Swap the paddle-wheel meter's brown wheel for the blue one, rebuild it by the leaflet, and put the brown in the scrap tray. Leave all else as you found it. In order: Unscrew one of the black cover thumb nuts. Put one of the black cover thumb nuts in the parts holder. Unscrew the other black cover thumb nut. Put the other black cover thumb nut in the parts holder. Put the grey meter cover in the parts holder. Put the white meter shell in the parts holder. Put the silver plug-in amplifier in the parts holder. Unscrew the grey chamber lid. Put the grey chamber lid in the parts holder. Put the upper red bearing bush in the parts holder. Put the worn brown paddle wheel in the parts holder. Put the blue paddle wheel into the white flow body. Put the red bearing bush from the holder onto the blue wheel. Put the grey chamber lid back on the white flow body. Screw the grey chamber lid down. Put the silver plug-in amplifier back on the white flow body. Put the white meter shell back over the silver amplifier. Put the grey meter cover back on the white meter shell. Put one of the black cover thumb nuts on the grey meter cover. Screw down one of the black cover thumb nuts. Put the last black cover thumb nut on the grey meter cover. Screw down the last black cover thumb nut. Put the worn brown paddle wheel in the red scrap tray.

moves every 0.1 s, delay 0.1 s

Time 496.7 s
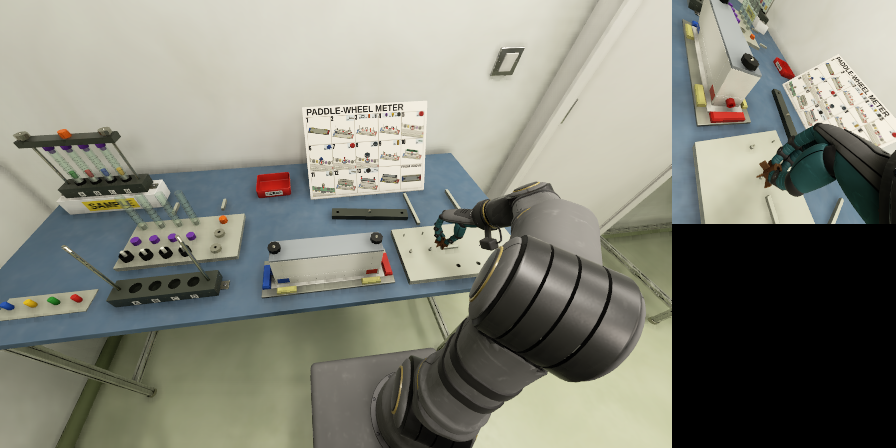C547 R564621352500600500440500580005t513530604i520548605m505547605e540548272 E493547

R448499534501504501500
R446500536502504501500
R445500536502505501500
R445501536502506501500
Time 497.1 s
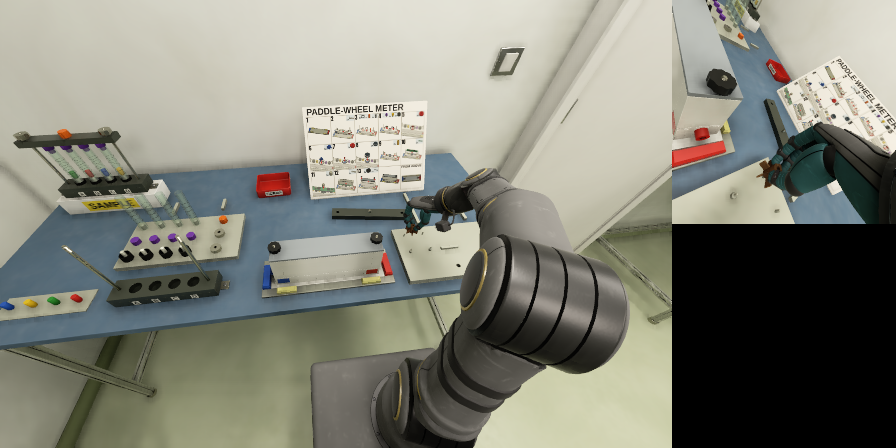C547 R546621364499600502444498583005t513530604i520548605m505547605e538548274 E493547

R444501535502507501500
R444503534502507501500
R444503534503507501500
R444503534502506501500
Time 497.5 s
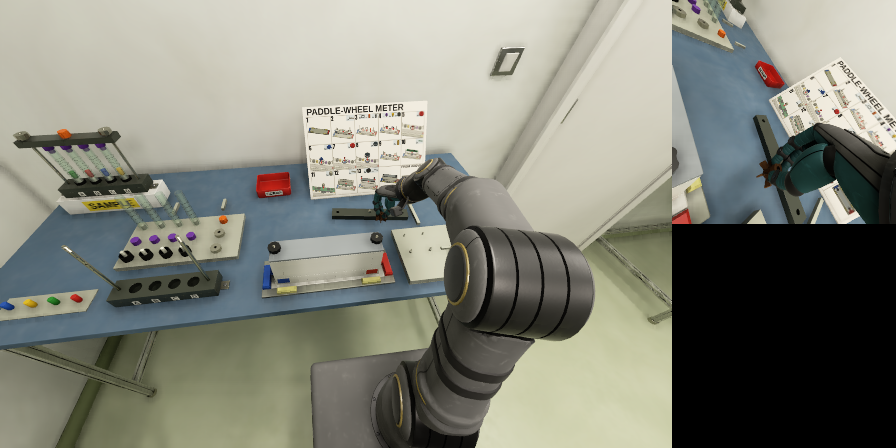C547 R527622375498600503451496587005t513530604i520548605m505547605e536549280 E493547

R444503534502505501500
R443503534502504501500
R443504533502504500500t499508498i500496499m500497499
R443503533501503500500
